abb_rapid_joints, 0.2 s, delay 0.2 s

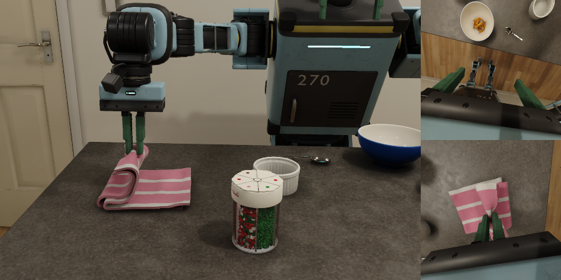R joints 125 39 -88 38 87 -95 -4, 659 -475 1002, 7 -2 -100, 6 -100 2, 9. L joints 157 7 -82 85 -51 103 -94, 364 -31 1224, 0 0 -100, 0 -100 0, 110. Torso joints 398. Camera 1388 -294 1291, -94 -5 -35, -5 100 0
T_ROB_R: MoveAbsJ [124.6,38.7,-87.7,38.0,87.1,-94.6,-4.5], vmax, fine, tool0;
T_ROB_R: g_MoveTo 8.7;
T_ROB_L: MoveAbsJ [156.8,6.7,-82.2,85.4,-51.0,103.1,-93.8], vmax, fine, tool0;
T_ROB_L: g_MoveTo 110.0;
Set_torso [397.9];

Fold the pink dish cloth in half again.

T_ROB_R: MoveAbsJ [127.4,41.5,-86.9,37.6,84.0,-92.5,-8.1], vmax, fine, tool0;
T_ROB_R: g_MoveTo 7.8;
